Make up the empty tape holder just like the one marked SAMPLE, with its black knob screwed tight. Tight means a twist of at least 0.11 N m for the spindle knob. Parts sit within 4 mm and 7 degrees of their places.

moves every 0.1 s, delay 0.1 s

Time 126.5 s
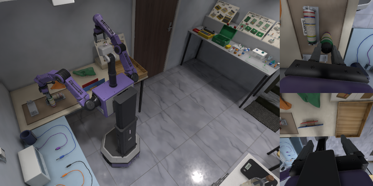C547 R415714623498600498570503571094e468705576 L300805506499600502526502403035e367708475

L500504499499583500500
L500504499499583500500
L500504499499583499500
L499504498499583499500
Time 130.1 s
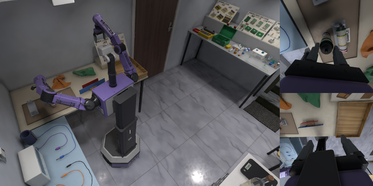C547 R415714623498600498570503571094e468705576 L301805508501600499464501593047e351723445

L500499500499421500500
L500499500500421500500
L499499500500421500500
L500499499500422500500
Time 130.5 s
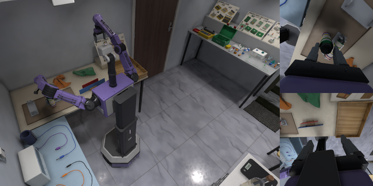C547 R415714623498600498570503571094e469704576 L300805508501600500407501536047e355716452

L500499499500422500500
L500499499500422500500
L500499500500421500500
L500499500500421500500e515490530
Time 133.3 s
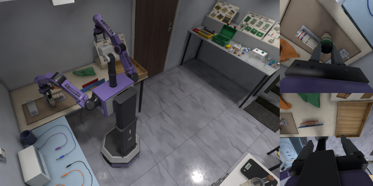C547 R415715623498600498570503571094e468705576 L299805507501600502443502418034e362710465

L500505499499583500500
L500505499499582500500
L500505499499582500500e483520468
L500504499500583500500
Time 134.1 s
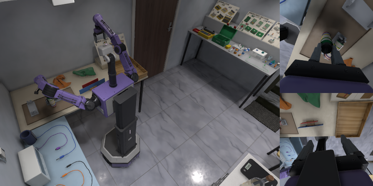C547 R415714623498600498570503571094e468705576 L300805508501600499427501569034e352721447

L499504499500583500500
L498504498500582500500e488526481
L498504499500582500500
L499504499500582500500
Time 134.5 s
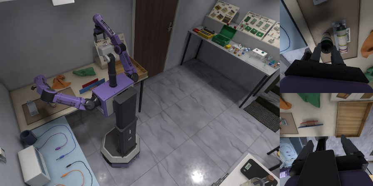C547 R415714623498600498570503571094e468705576 L301805508500600498505502600034e349728442

L499504500500583500500
L499504500500579500500
L499504500500559500500
hold
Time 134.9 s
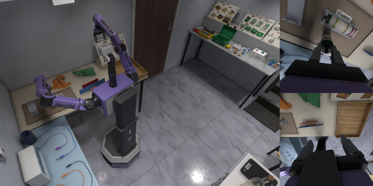C547 R415714623498600498570503571094e469704576 L302805507499600499578502562034e347733439

L499504499500516500500
hold
hold
hold
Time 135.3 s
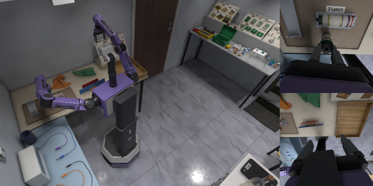C547 R415714623498600498570503571094e469704576 L302805507499600499589501545034e346734438

L499502500500500500514
L499500500500496500512
L499498500500477500500e501497501
L500495500500455500500
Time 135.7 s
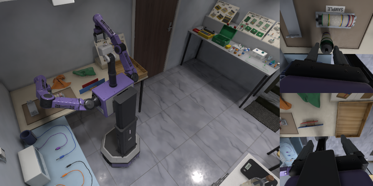C547 R415715623498600498570503571094e469704576 L301806507499600499589501546046e346734439

L501494500500436500500
L501494500500427500500
L500495500500423500500
L499495500500422500500e509478512
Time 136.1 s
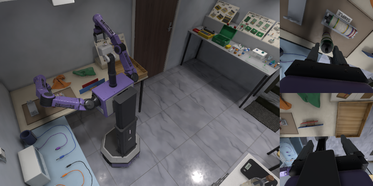C547 R415714623498600498570503571094e468704576 L302804508500600499545501589046e348729441

L499495500500421500500
L499495500500421500500
L500496500499421500500
L500495500499421500500e513477520
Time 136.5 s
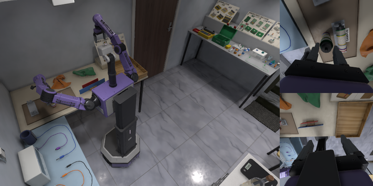C547 R415715623498600498570503571094e468705576 L300803508501600499464501593046e352722445

L500495500499421500500
L500495500500421500500
L500496499500421500500
L500497499500421500500
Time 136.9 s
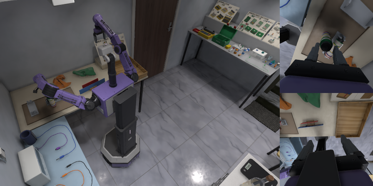C547 R415715623498600498570503571094e468705576 L300802508502600500407502536046e356715452

L500498499500422500500
L500499500500422500500e516485528
L500499500500422500500
L501499500500421500500
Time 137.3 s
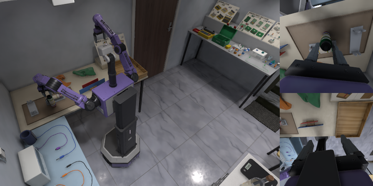C547 R415715623498600498570503571094e468705576 L299801507501600501410502456046e361710461

L501500500500421500500
L501499500500421500500
L500500500500421500500
L499499500500422500469
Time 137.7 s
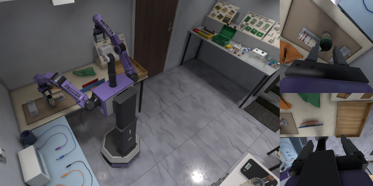C547 R415714623498600498570503571094e468705576 L300801506500600502473502404046e367707471

L499500500500422500500
L499500500500422500500
L500500500500421500500
L500500501500425500500
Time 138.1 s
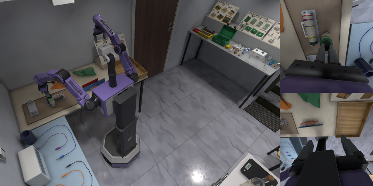C547 R415715623498600498570503571094e468705576 L300801506499600501552501415015e371707480

L500502501500444500500
L500505500
L500506499
hold
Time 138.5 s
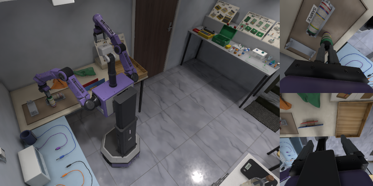C547 R415715623498600498570503571094e468705576 L301802506499600501590501457015e373709485

L500503500
hold
hold
L500501500
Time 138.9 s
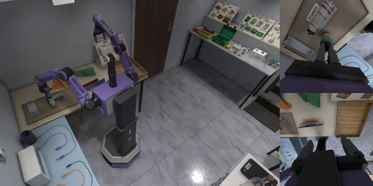C547 R415714623498600498570503571094e468705576 L301802506499600501591502459015e373709485

L500501500500500500500
hold
L500501500500500500485
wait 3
L500501500500502500500
L500501500500512500500
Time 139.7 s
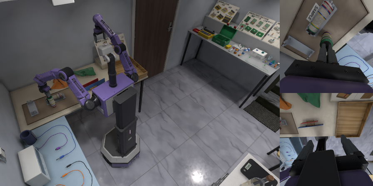C547 R415714623498600498570503571094e468705576 L301802506499600501591502459009e373709485

L500502500500526500500
L500502500500547500500
L500502499500564500500
L499502499500576500500
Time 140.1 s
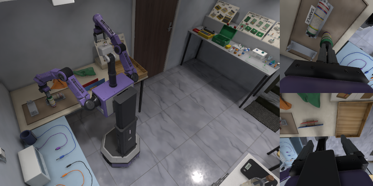C547 R415714623498600498570503571094e468705576 L301802506499600501576502435009e371708482

L499502499500581500500e484499466
L499502499500584500500
L499502499500585500500
L500503499500585500500
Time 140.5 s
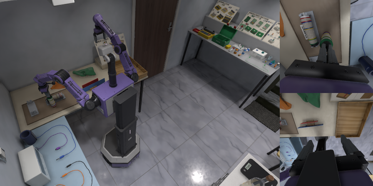C547 R415715623498600498570503571094e468705576 L300803506500600502502502400009e366708472

L500503500499585500500
L500503500499585500500
L499503500499585500500
L499503499500585500500e481516465
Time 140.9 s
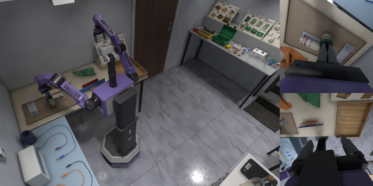C547 R415714623498600498570503571094e468705576 L300803507501600501424501435009e361710462

L499503499500585500500
L499503498500585500500
L499503499500585500500
L499504499500585500500e483525471
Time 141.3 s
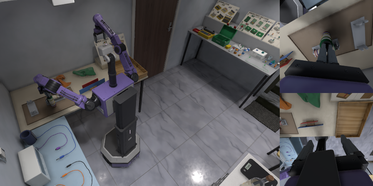C547 R415714623498600498570503571094e468705576 L300803508501600500402501518009e356715452

L499505499500584500500
L499506499500584500500
L498507499500583500500
L498508499500577500500
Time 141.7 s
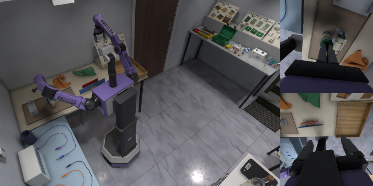C547 R415714623498600498570503571094e468705576 L301803508501600499452501587009e352722445

L498509499500569500500
L498510499500558500500e491521488
L498510499500550500500
L498511499500543500500
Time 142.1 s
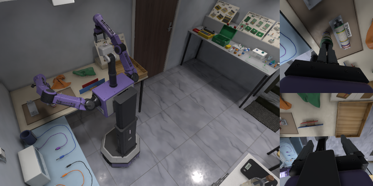C547 R415714623498600498570503571094e468705576 L302803508499600499520501598009e349728441

L498512499500537500500
L498512498500531500500
L498512498500526500500
L498512498500519499500
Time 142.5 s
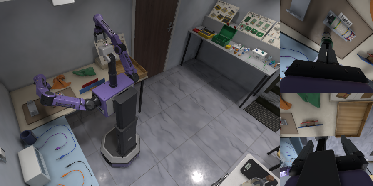C547 R416714623498600498570503571094e468705576 L302803508499600499555501583009e348731440

hold
hold
hold
hold
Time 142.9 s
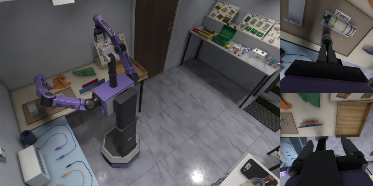C547 R416714623498600498570503571094e468705576 L302803508499600499565501576009e348731440

hold
L498505498499500500540
L497499498500500500540
L497500499502498502540
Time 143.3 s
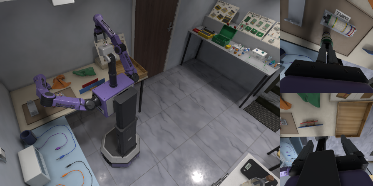C547 R415714623498600498570503571094e468705576 L302803507499600499566502575042e348731439

L497502500505495506524
L499507500508490512500
L499513499512485519500e507513463
L498519500515480525500
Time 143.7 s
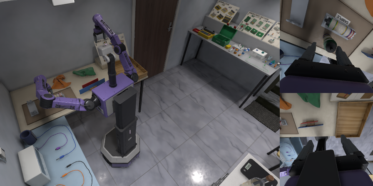C547 R415714623498600498570503571094e468705576 L301804507489599505559502581066e349732433

L496521501516478529500
L496521503516477531500e507517470
L498520504515477533500
L499519504513477534500e498507497
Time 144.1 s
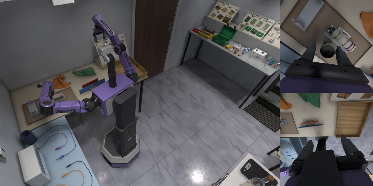C547 R415714622498600498570503571094e468705576 L298811508457589514537503593066e351737423

L499518503511477535500
L498518502508477535500
L498518501506477536500e481493554
L500517501504478535500
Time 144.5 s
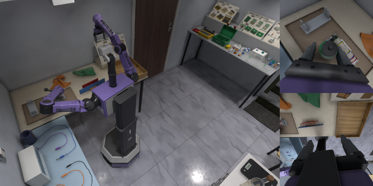C547 R415714622498600498570503571094e468704576 L297816508426567506511503599066e348736431

L502515502503481532500
L502512502502485527500
L501508502501488521500
L501506501500492514500
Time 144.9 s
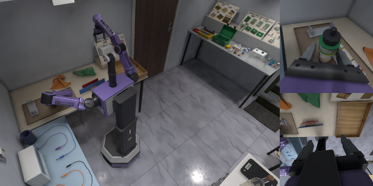C547 R415715623498600498570503571094e468704576 L296820508409542492492501600066e343737450

L501503500500494509500
hold
L501501499500498502460
L500501500500500501460
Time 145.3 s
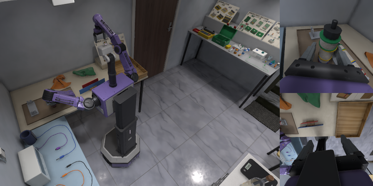C547 R415714623498600498570503571094e468704576 L296821508407534487487500599048e343739456

L500501500500500500476
hold
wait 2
Le498508492
Le495520481
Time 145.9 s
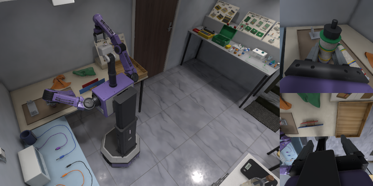C547 R415714623498600498570503571094e468704576 L296821508407534487487500599047e343739456

Le493531472
Le494537468
Le496539468
L499501499500500500500e498538471
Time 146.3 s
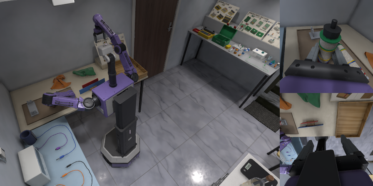C547 R415714623498600498570503571094e468705576 L296821508407534487487500599047e341749448

Le500536474
L499496499
L498491498e502514484
L499482498
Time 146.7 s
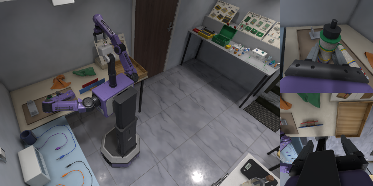C547 R415714623498600498570503571094e468706576 L296821508407534487487500599047e341757441

L500474499
L500462500
L499452500500499500500
L495451498500495497500
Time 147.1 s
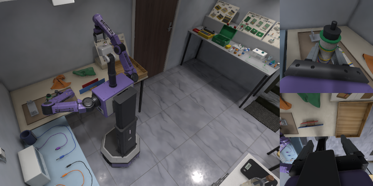C547 R415715623498600498570503571094e468705576 L296813508407534488487500599047e342755437

L491456497501489493500e502487498
L486470494503481487500
L481483493506474482500
L478496492508469479500
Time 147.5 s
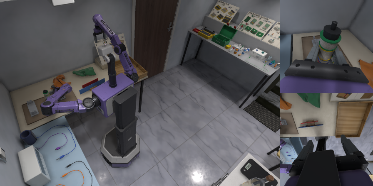C547 R415714623498600498570503571094e468705576 L293801506412542477475501597047e342751438

L477504492511467478500
L477509492513466479500
L477510493515466480500e496498530
L477510493517466481500
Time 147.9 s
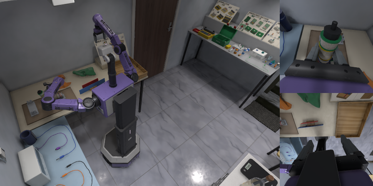C547 R415715623498600498570503571094e468705576 L286802503437563456443501582047e341748448

L477510494518466483500
L477510493520466485500
L476510493521467487500
L475510493522467489500
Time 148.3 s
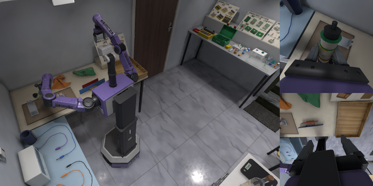C547 R414715623498600498570503571094e468705576 L279806501468581452418501557047e340749456

L475510493523467491500
L475511494524466493500
L475511495524466495500
L474511496525466497500
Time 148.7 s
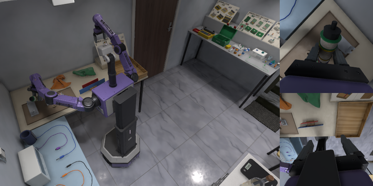C547 R414715623498600498570503571094e468705576 L272809500493594466403502525047e340752463

L473511497525466500500
L473511496524467502500
L474511495522469504500e504518524
L474511494521470505500
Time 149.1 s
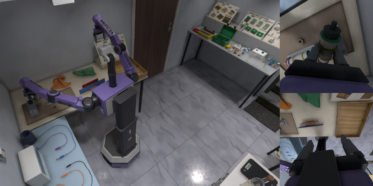C547 R414715623498600498570503571094e468705576 L264813499503600491401502490047e341758471

L472512495521469507500e497511488
L472513495521469509500
L475516495519471509500e493505444
Re501498499 L480517495516476509500
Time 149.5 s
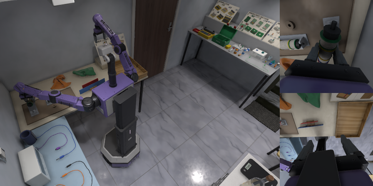C547 R415715623498600498570503571094e468705576 L255817498495599513409501459047e340760465

L486517496512482507500
L490514497508488505500
L495512498
L497508499
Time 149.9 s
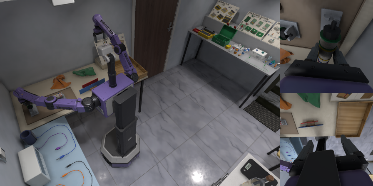C547 R414714622498600498570503571094e468705576 L250822497486596524419502442047e339762455

L498505500500499501500
L499502500
hold
hold
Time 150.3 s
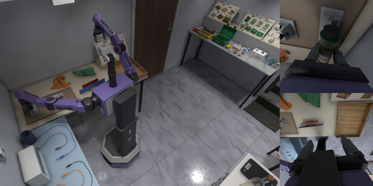C547 R414715623498600498570503571094e468705576 L250824497484596524419502441047e339763455

hold
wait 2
L501500499
L502501498
L502503498
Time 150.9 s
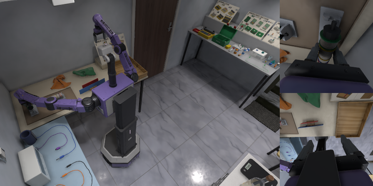C547 R414715623498600498570503571094e468705576 L250824497484596524420501441047e339763455

L502505498
L501505500
L500506501
L499505502
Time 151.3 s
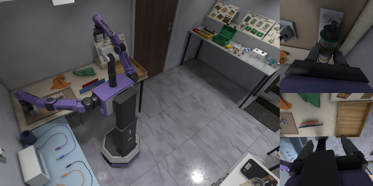C547 R414715623498600498570503571094e468705576 L250826496484596524420502441047e339763454

L499505502
L500506501501500501500
L501506500
L501507499502500502500
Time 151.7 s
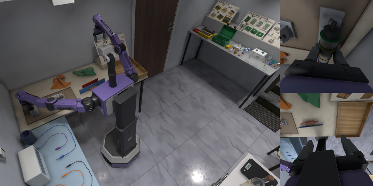C547 R415715623498600498570503571094e468705576 L250828497484596524420501441047e339764455

L502507499503500502500
L501508499503500502500
L501507499503500502500
L500507500
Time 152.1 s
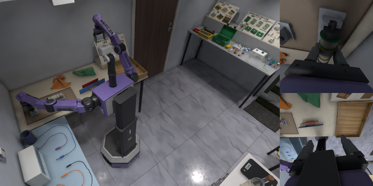C547 R415715623498600498570503571094e468705576 L250831497482595527419502441047e339765451

L499506499
L500506500501500501500
L500506500
L500506499
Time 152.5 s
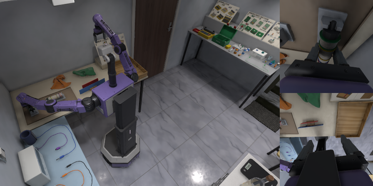C547 R415715623498600498570503571094e468705576 L250833497481594528419501441047e339766450

L500506499
hold
L500502500
hold
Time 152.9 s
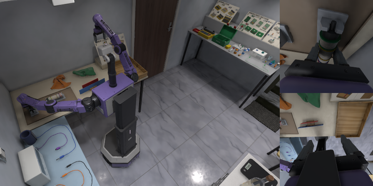C547 R415715623498600498570503571094e468705576 L250834497481594528420501441047e339766451

L500500500
hold
hold
L500500500500500500517
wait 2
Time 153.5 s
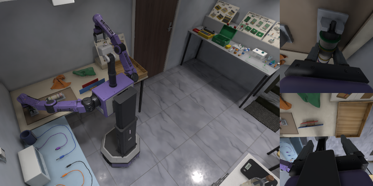C547 R415715623498600498570503571094e468705576 L250834497481594528420501441064e339766451

L500500500
L500498500
L500492500
L500481500e500495496
